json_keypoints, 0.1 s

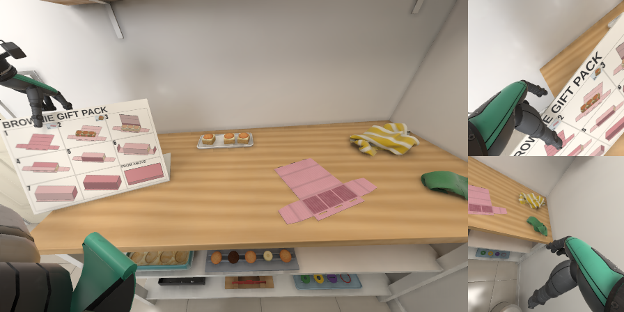R 302 -429 318, 0 0 -100, 100 0 0, 96, tips 15 -12 123, 21 106 124, 4 106 125, -13 107 122, -28 104 102. L 290 780 241, -19 -9 -98, -87 -45 21, 94, tips 14 7 124, 23 -99 126, 6 -104 126, -10 -40 70, -21 -39 64. Base. Head 28 30. Camera 143 42 414, 69 41 -60, 46 -88 -7
{"right": {"points": [301.7, -429.3, 438.1, 243.5, -429.3, 318.1, 359.5, -429.4, 318.0], "thumb": [14.9, -11.9, 123.1], "index": [21.1, 105.6, 124.2], "middle": [3.9, 106.2, 125.3], "ring": [-12.5, 106.7, 121.6], "little": [-28.2, 104.3, 102.2]}, "left": {"points": [313.1, 791.4, 358.5, 240.8, 754.6, 253.3, 339.4, 806.0, 229.1], "thumb": [13.6, 7.1, 124.3], "index": [23.2, -98.8, 126.5], "middle": [6.0, -104.4, 125.9], "ring": [-9.9, -40.0, 69.5], "little": [-20.8, -38.7, 63.8]}, "base": [0.0, 0.0, 0.000], "head": [0.488, 0.524]}

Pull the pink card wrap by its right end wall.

{"right": {"points": [301.7, -429.3, 438.1, 243.6, -429.4, 318.1, 359.6, -429.4, 318.0]}, "left": {"points": [313.0, 791.8, 358.2, 239.8, 754.4, 253.3, 340.2, 806.9, 228.6], "thumb": [15.1, 11.6, 122.9], "index": [23.7, -105.9, 124.2], "middle": [6.1, -105.6, 125.7], "ring": [-9.9, -40.0, 67.5], "little": [-20.6, -38.2, 62.4]}, "base": [0.1, 0.0, -0.001], "head": [0.486, 0.524]}
